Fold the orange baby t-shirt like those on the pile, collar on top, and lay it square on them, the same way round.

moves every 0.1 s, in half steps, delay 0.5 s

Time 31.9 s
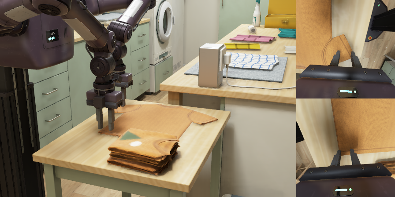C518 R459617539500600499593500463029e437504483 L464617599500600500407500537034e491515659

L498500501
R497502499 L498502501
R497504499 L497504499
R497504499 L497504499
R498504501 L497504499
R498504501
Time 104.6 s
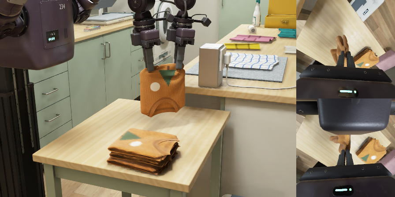C518 R498568540511599500543495410003e432481495 L521567547491599494535497406007e478479614

R531492476498474496500 L515494495496472497500
R533492477498474496500 L516494497496472497500
R533494477496474497500 L518494496499472498500
R533494477496476497500 L517494494499474498500
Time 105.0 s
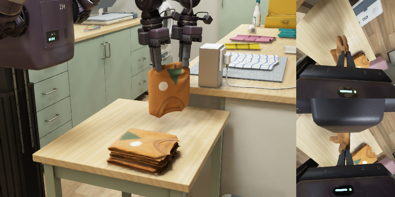C518 R505566535512599501558494419003e432480496 L525566547493599490553495415007e480481614

R533494477498476496500 L516496492496474497500
R533494477498474496500 L516494492496472497500
R533494477498474496500 L516494492498472496500
R534494479496476497500 L515494490498474496500
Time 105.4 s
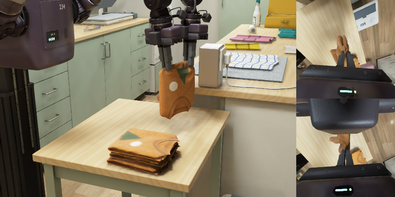C518 R512565529513599502573491432003e434481499 L530565545498599487570492429007e481483614

R532494480498478496500 L515496490498476496500
R532496482498478496500e525526515 L514496491498476496500
R532496482498478496500e528532516 L514496491500476496500e495504476
R532496482498478496500e528532522 L513496489500476496500e490502474
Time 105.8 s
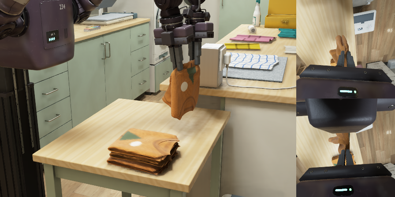C518 R520564524515599503585489448003e436482502 L534564543502599485583490445007e482485613

R531496481498480496500e527534524 L511496490498478496500e490502474
R528498484500480496500 L512496492498480496500e492504475
R527498487500482496500 L512496492498480496500e493510472
R525498488498484496500 L509496491498482496500e496512473
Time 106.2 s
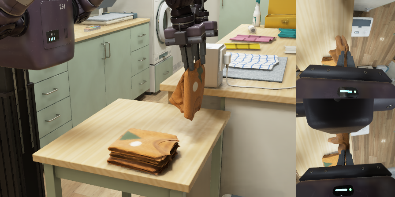C518 R528563519516599505592487464003e440486505 L538563541508599485592487462007e482486610

R523496489498484496500 L509496491501484497500e495510471
R520496490499486498500 L508498494501484497500e495510471
R511498495499490498500 L502500495499490498500e498512481
L500500500499496498500
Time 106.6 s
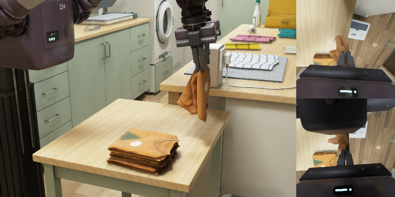C518 R536563515518598507596484479003e445491509 L541562538513598486596485478007e480486606

hold
hold
hold
L496498502
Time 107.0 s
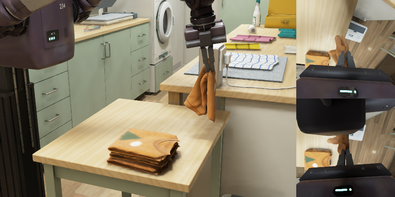C518 R542562513518598508598483490003e448494514 L544562536516598488598483490007e479486602

R493500499
R491500500
R491500500
hold
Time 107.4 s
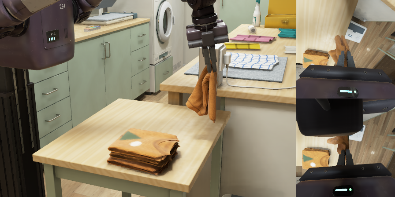C518 R542562513519598508598482491003e448494514 L544562536516598488598482491007e478486603

hold
hold
hold
hold
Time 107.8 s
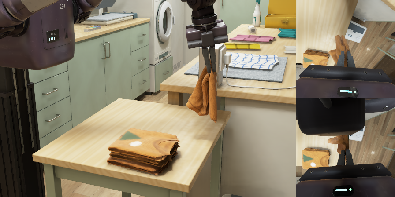C518 R541562513519598508598482491003e447494513 L544562536516598488598482490007e478486603

hold
hold
hold
hold
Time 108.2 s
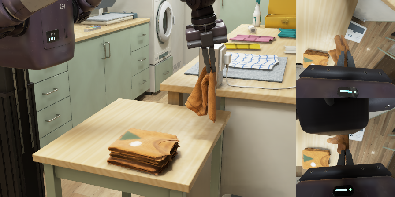C518 R541562512519598508598482491003e447494513 L544562536516598488598482490007e478486603

hold
Le493500490
Le488492488
hold
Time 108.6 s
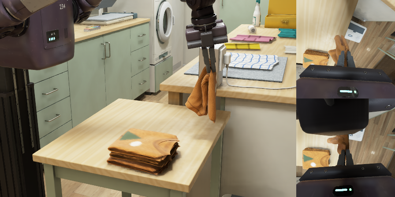C518 R541562513519598508598482491003e447494513 L544562536516598488598482490007e478486603

Le496500491
hold
hold
hold
B500500496
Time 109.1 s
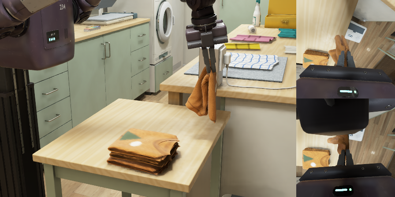C518 R541562513519598508598482491003e447494513 L544562536517598488598482490007e477484602

B500500484
B500500467
B500500452
R493498495502500499500 B500500442
B500500439
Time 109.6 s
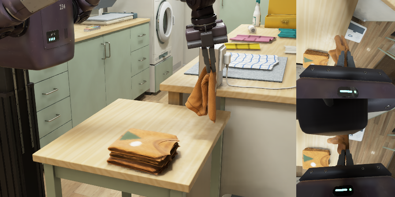C518 R541562512519598508598482491003e447494513 L544562536516598488598482490007e476483602

B500500442
B500500451
B500500465
B500500483
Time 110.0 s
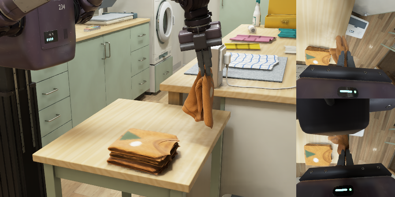C518 R532562495519598506596482480003e436494505 L537562518515598486596482479007e477483589

hold
hold
B500500500
R494498503
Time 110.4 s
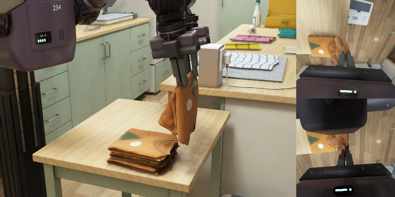C518 R514562471521598503592482464003e423494498 L523562493513598484591482464007e477483575

hold
L496498501
hold
hold
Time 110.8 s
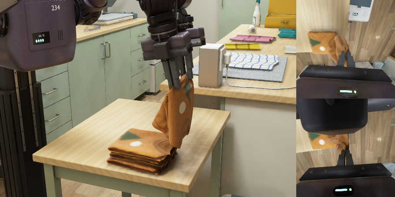C518 R513562470520598503591482463003e423494498 L522562492512598484591482462007e476483575

hold
hold
hold
hold
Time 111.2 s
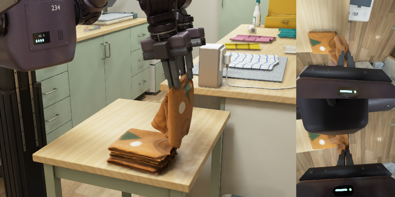C518 R512562470520598503591482462003e423494498 L522562491512598484591482462007e476483574

hold
hold
hold
hold
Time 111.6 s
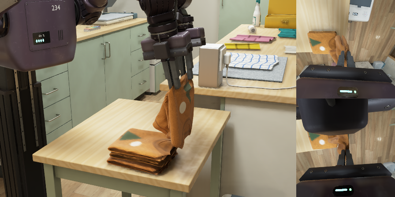C518 R512562470520598503591482462003e423494498 L522562491512598484591482462007e476483574

hold
hold
hold
hold
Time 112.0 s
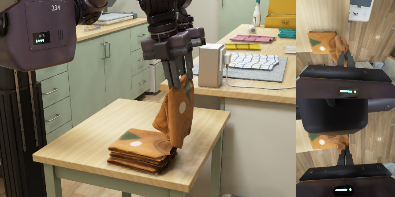C518 R512562470520598503591482462003e423494498 L522562491512598484591482462007e476483574

R496500501500502500500 L498500504500502500500
R496502501500504500500 L498502504500504500500
R497506503499502499500 L498502507499502499500
R496506501 L498504507e513514499
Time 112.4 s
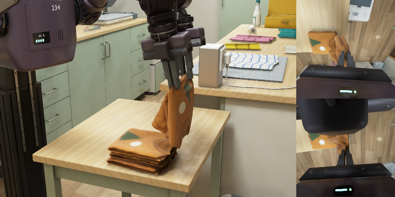C518 R512562470520598503591482462003e423494498 L522562491512598484591482462007e476483574

R496504501500500497500 L498504507499498499500e514518498
R496504501 L500504508e509514497
R496504501499498499500 L500504508500500497500e506512497
R496504501497498497500 L498502507500500497500e507512496
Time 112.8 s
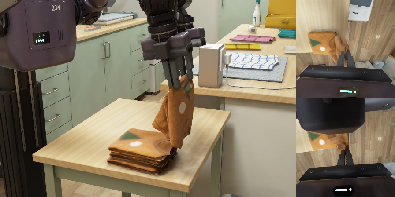C518 R512562470520598502590482461003e423494498 L522563491512598483590482461007e477483575

R496502501e506514497 L498502507e509512497
R496502501e511520500 L497502506499498499500e507512496
L500504506
hold
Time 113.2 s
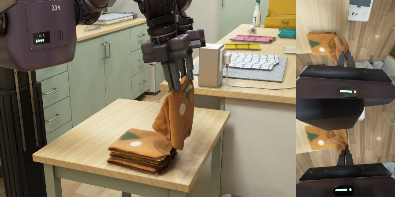C518 R513564469522598502590481462003e422494496 L522564493513598483590481462007e480484577

hold
hold
hold
hold
